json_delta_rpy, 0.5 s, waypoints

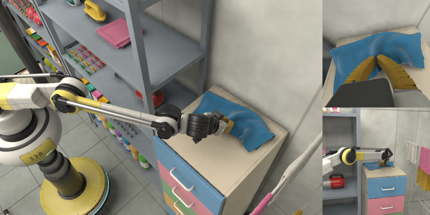R 690 647 1047, -2 73 -68, 100 3 0, 4. Camera 1016 84 1927, -51 37 -78, 67 74 -8

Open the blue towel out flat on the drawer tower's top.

{"arm": {"position": {"x": 0.2, "y": -11.3, "z": 17.0}, "rotation": {"roll": -2.5, "pitch": -0.1, "yaw": -0.6}, "grip": 0.05}}
